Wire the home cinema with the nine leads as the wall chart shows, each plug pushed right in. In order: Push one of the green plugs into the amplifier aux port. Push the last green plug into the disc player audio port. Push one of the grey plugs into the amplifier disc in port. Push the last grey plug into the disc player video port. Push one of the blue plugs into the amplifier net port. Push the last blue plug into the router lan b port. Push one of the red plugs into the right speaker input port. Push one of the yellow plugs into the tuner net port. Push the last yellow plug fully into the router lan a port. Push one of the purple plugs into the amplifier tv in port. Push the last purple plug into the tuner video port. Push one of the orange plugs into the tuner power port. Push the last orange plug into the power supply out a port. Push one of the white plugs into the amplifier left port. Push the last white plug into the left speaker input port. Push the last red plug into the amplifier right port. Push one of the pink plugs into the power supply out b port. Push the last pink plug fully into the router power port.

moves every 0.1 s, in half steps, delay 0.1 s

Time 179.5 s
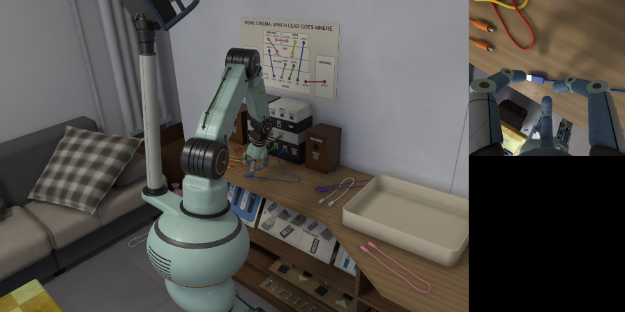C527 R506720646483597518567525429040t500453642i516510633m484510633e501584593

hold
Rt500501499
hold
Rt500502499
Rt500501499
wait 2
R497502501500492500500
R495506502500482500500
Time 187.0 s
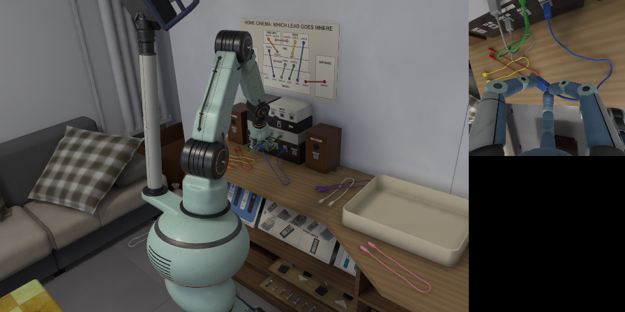C527 R518690652511589545507544410014t500475643i507507637m492507637e493564575

R533454509516514476500
R531458508516512476500
R527462507518522483500
R527464509522534494500
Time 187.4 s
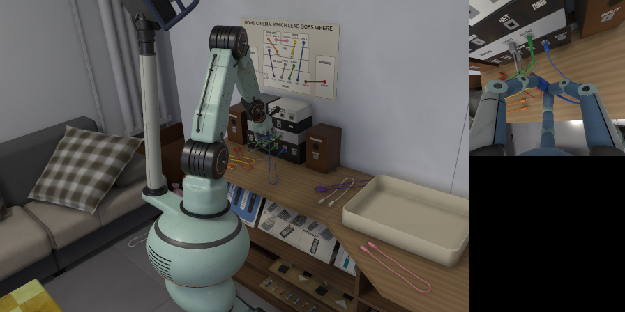C527 R526680654530579553503555416014t500475643i507507637m492508637e490561571

R525470508523540503500
R523476507525542508500
R520478510524540510500
R521478513522538509500
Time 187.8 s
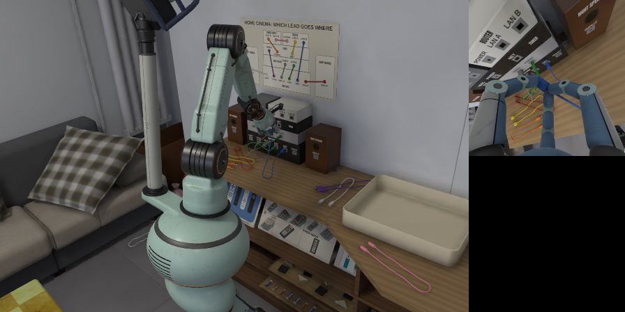C527 R531675655542572555480567428014t500475643i507507637m492508637e489560571

R524480514520534508500
R526484517519528508500
R528490522515522506500
R530496527511516505500
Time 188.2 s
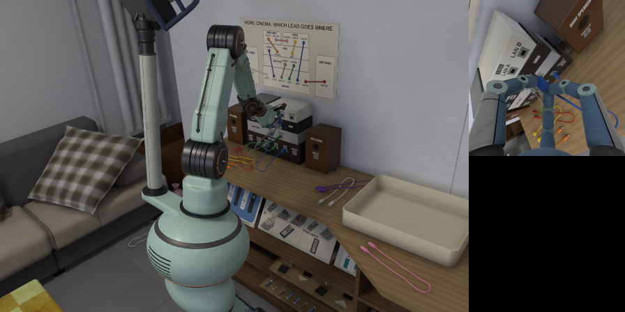C527 R537671659551567555459574447014t500475643i507507637m492508637e489561573

R530500527507510503500
R523500522504506502500
R512500513
hold
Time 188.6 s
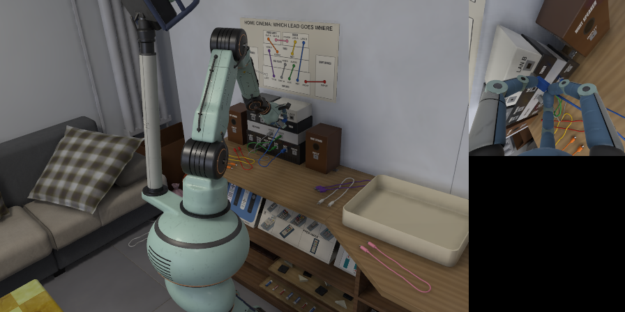C527 R542671664553566554455575452015t500475643i507507637m492508637e491564575

R500498500502500501500
hold
R500500500500500500500
hold
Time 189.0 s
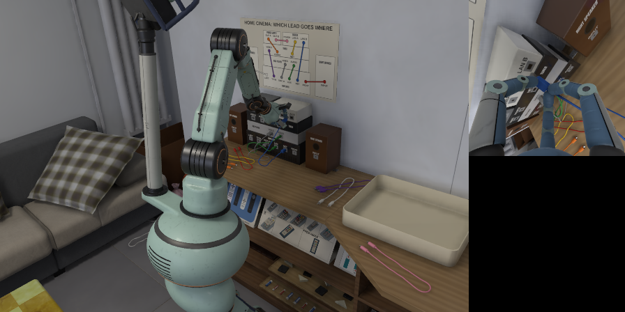C527 R542671664553566554454575453015t500475643i507507637m492508637e491564576

hold
Rt500505501
Rt500511499
Rt500518496
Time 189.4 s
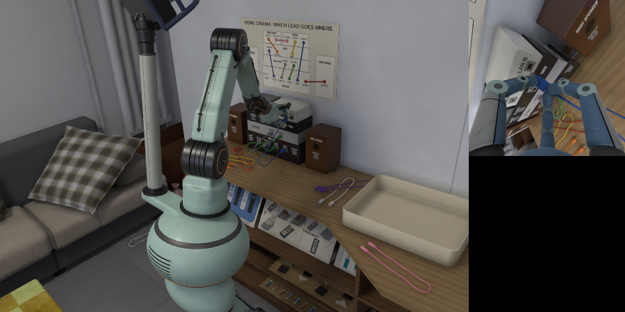C527 R542671664553566554454575453013t500474646i507504636m492505636e491564576

Rt500523491i491496493m511495492
Rt500523491
Rt500520492i490494493
Rt500516493m511492492
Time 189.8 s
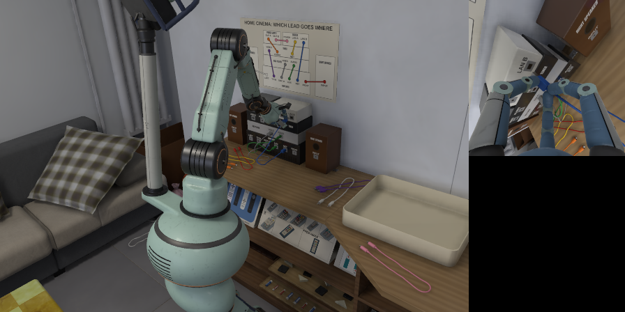C527 R542671664553566554455575453012t500478647i507507637m492507637e491564576

hold
hold
Rt500502499
Rt500503498
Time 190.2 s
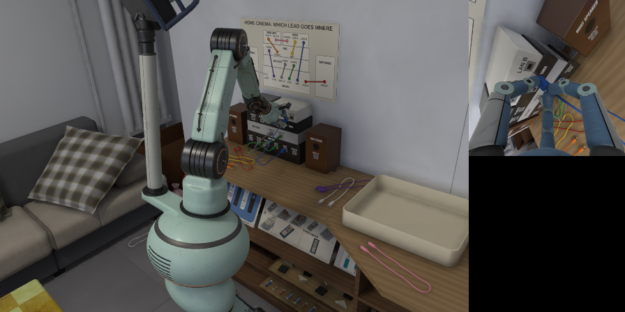C527 R542671664553566554455576453011t500478647i507506637m492506637e491564576

Rt500504497
Rt500505497i490498494m511497493
Ri489499494m511499494
hold
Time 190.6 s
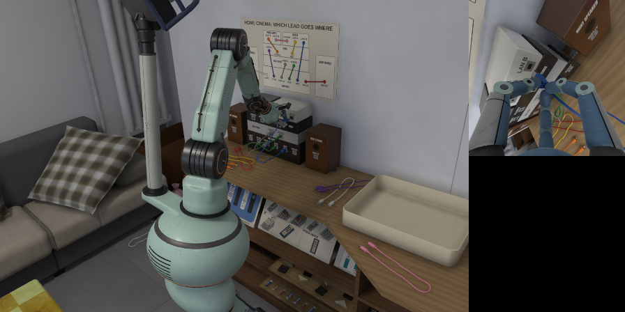C527 R542671664553566554455575453006t500482645i507502636m492502636e491564576

hold
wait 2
R503500503499500497500
R508500507
R510502508500500496500
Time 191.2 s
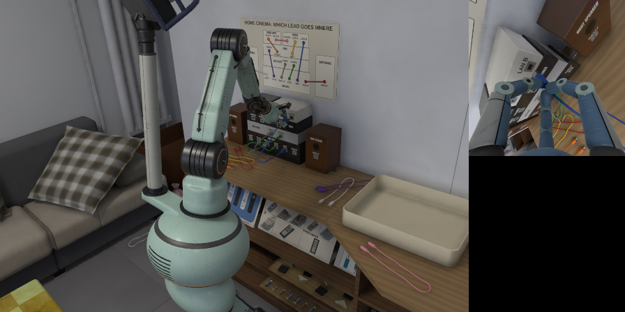C527 R542671664553565554455576452006t500483644i507502636m492503636e491564576

R508502507500500496500
R504500506500500496500
R503500503
hold
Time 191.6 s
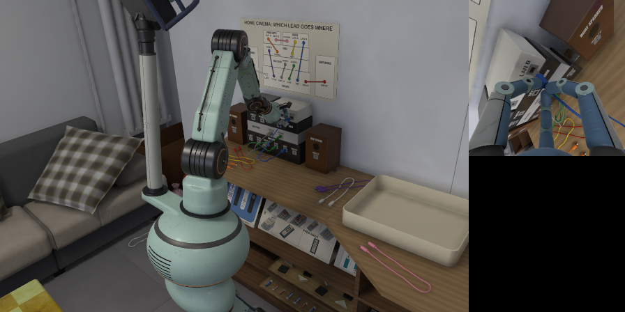C527 R544671666555564554457577452006t500483644i507502636m492503636e492565578

R502500501
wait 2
R503498503
R505496504
R505498504
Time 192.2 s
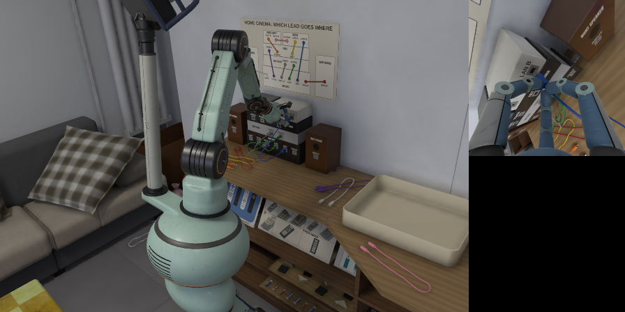C527 R544671666555564554458577452006t500483644i507502636m492503636e492566578

R505500504
R506500507
R506500507
R504500506
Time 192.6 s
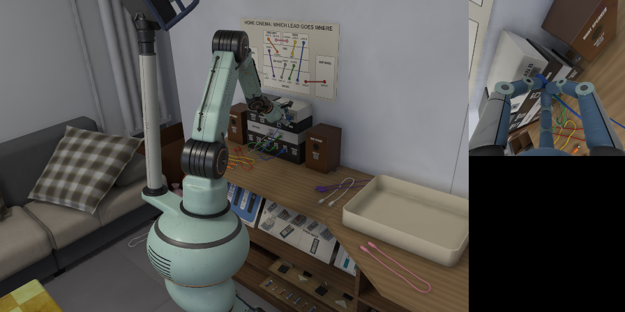C527 R546670668555564554458577452006t500483644i507502636m492503636e492566578

R507500505t500501499
R505500504t500503497
Rt500503496
hold
